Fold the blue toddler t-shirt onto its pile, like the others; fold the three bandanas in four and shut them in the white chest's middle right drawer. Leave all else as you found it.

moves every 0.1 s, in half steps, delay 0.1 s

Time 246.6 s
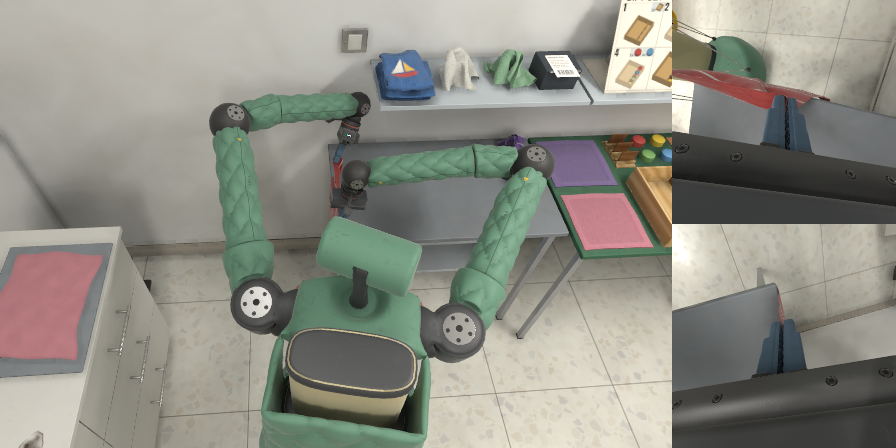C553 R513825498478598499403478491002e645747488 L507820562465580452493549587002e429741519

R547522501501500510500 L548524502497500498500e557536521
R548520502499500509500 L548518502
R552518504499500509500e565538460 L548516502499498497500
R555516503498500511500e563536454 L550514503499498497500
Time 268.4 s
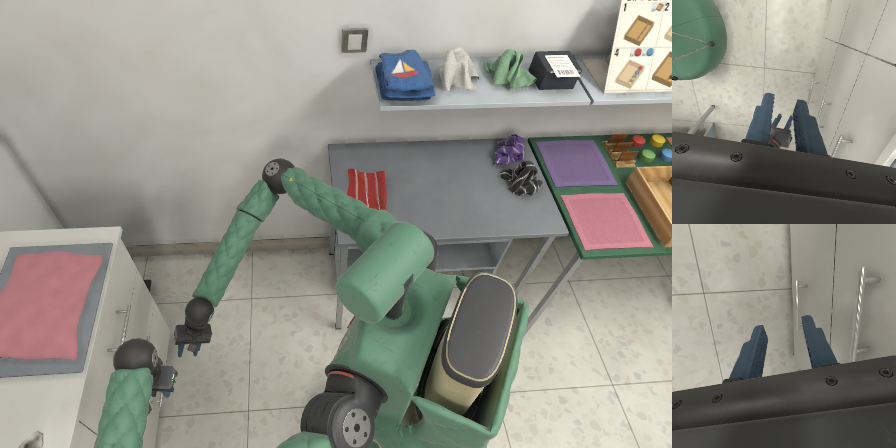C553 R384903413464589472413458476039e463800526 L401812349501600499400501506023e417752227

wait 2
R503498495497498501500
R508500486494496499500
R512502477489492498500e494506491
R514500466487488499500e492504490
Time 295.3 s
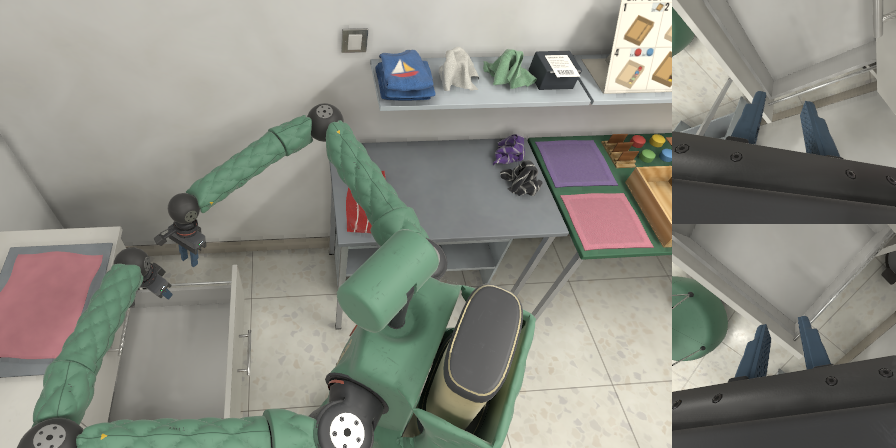C553 R394830457487598484417498556032e501755539 L381828426510598517418498557040e378744297

B479533483
B487520490
B495507495
B499501492
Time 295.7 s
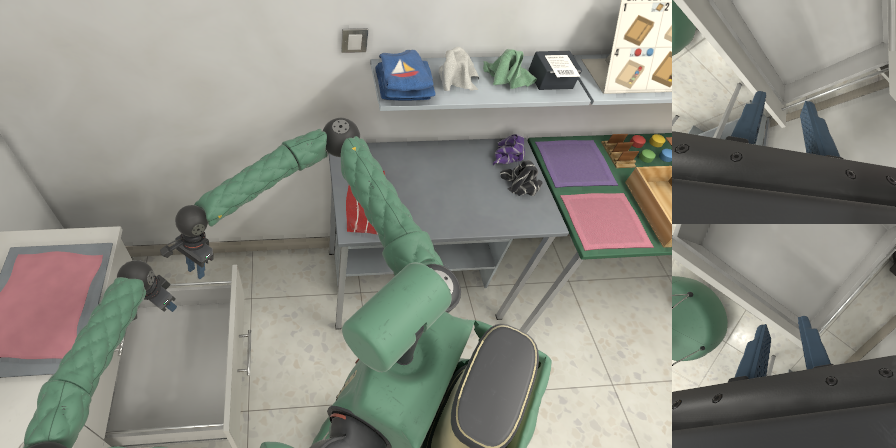C553 R400829447486598486420498560032e511756525 L386828417511598517421498561040e376744291

B500500483
B500500472
B500500463
B500500455
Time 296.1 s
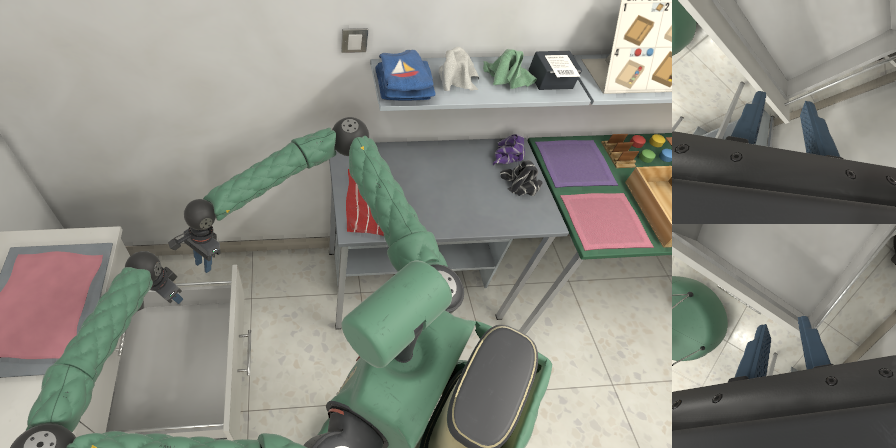C553 R405830456486598486423498564032e521756526 L390829427512598516424498565040e374744299

B501500445
B501499439
B500499431
B500500426
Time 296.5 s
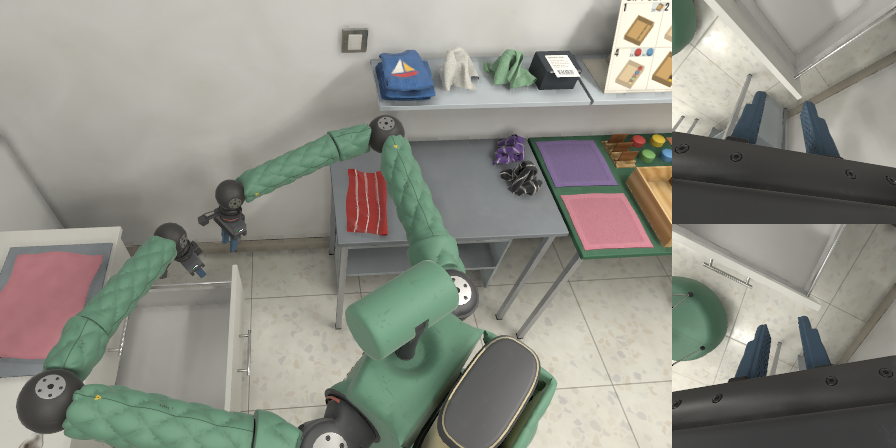C553 R425830477484598488434498575032e550756529 L405829451514598514435498576040e369744328

B500500424
B500500421
B500500418
B500500419
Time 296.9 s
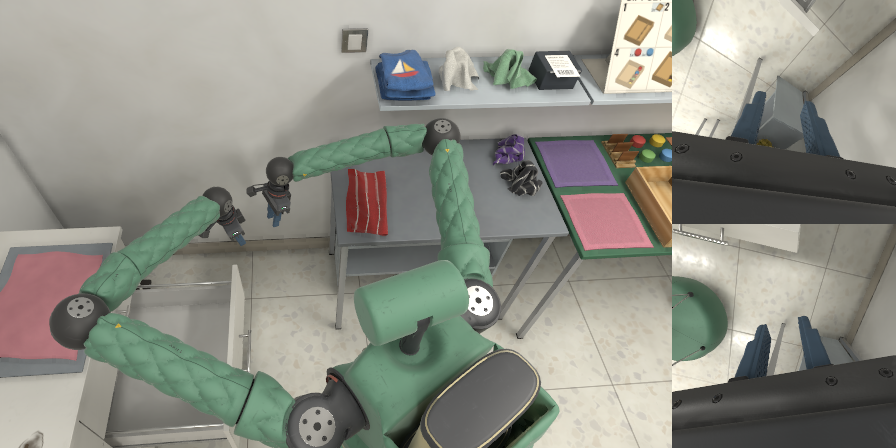C553 R459830503481598492453498588032e593756525 L434828482517598511454498589040e370744370

B500500422
B500500422
B500499428
B500500430
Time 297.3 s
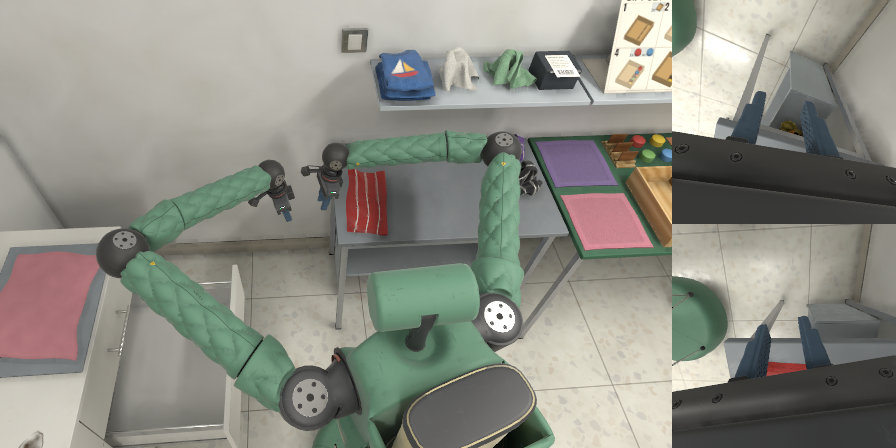C553 R499830520480598497475498597032e635756510 L470828506518598506476498597040e382744412

B500500438
B500500446
B500500454
B500500462
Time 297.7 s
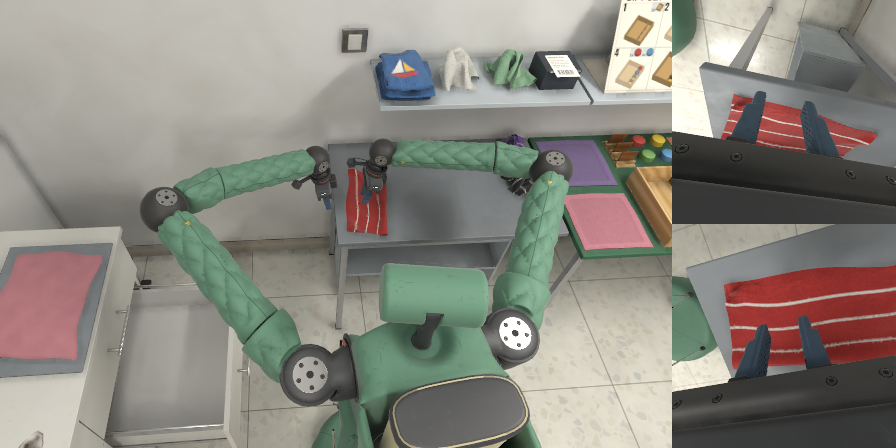C553 R534830527480598501494498600032e665756491 L502828518519598503495498600040e398744443

B500500473
B500500482
hold
hold
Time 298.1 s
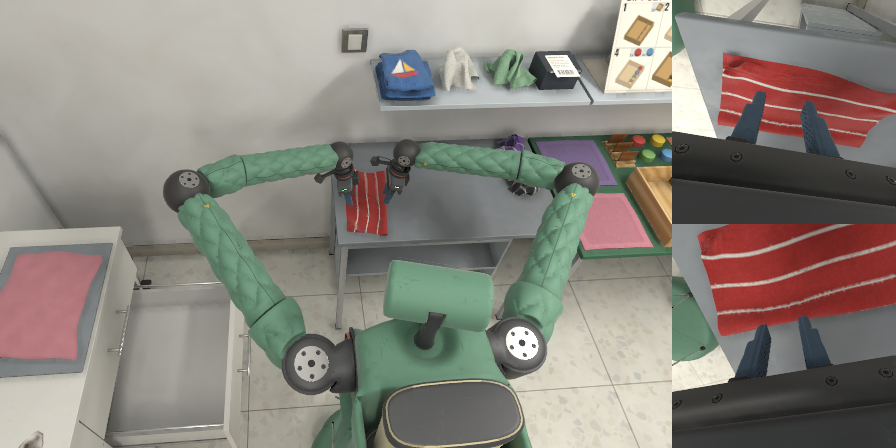C553 R551830528480598502503498600032e678756480 L518828522519598501504498600040e408744456

hold
hold
hold
R500500504500500500506 L502500508500500500504 B500500500
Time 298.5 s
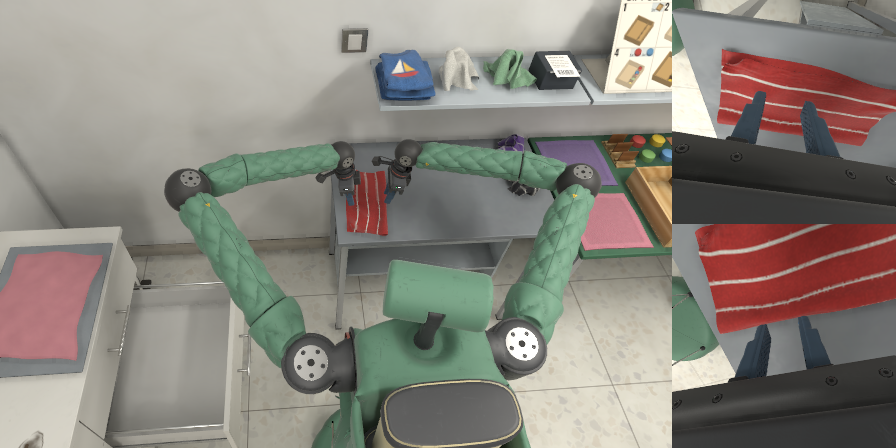C553 R551830528480598503503498600032e678756480 L519829522520598501505498600040e409744457

R499504513500500500507 L504504521500500500503
R498510522500502500500 L504510531500502500500
R498516527500502500505 L505514538502502501504
R498520527500502500500 L503520537502502501500e528520527
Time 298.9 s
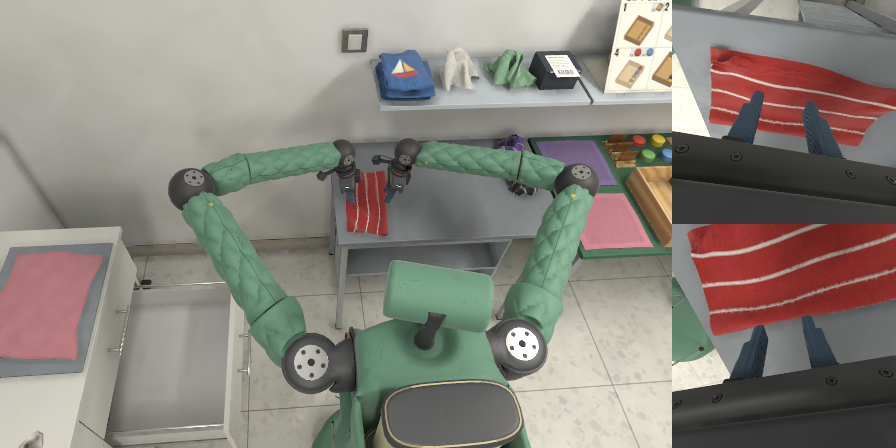C553 R551831531480598502504498600039e677757481 L519830526520598501505498600043e411746459

R498522522 L503522533501502498503
R498524518502502501500 L505524526501502498500
R501528514 L505528519
R501534510 L503532514
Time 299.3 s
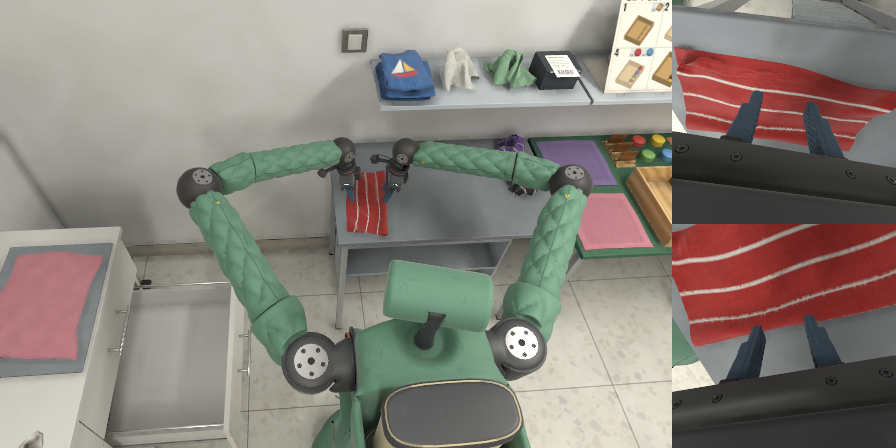C553 R551836536480598503505498600044e675760483 L520835534520598501507498600046e414749463

R500538507500500500505 L503536511
R500532504e484520511 L502530508e517524518
R499524502 L501524503
R498508499502500501497 L499510497
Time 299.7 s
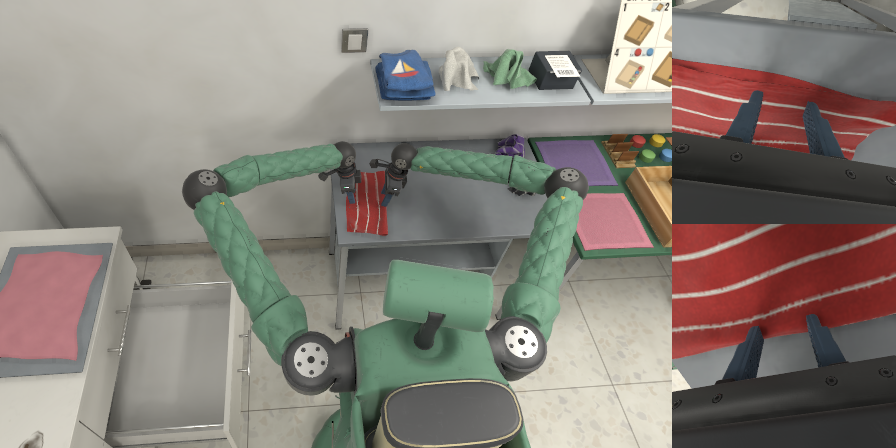C553 R551845539480598502505499600049e674764484 L521843537520598501507498600046e417753466

hold
hold
hold
hold
